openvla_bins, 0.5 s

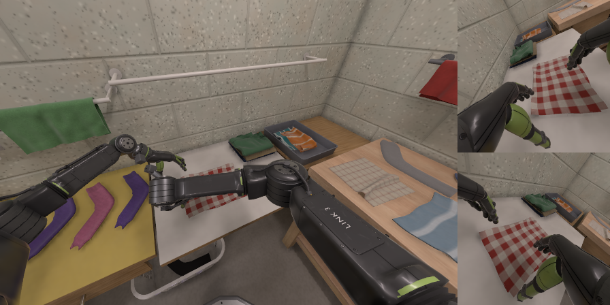R -129 162 590, -13 66 74, 64 -51 57, 96, tips 15 -9 124, 21 103 125, 4 102 125, -13 103 122, -28 102 104. L -242 95 668, 15 83 53, -74 45 -50, 96, tips 15 8 124, 21 -102 125, 4 -102 125, -13 -103 122, -27 -99 105. Base. Head 0 40. Camera 600, 0 -77 -64

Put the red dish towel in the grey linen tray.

128 128 128 128 128 128 255 128 128 128 128 128 128 128 128 128 128 128 128 128 128 128 128 128 128 128 128 128 254 128 128 128 128 128 128 128 128 128 128 128 128 128 128 128 140 184 70 128 128
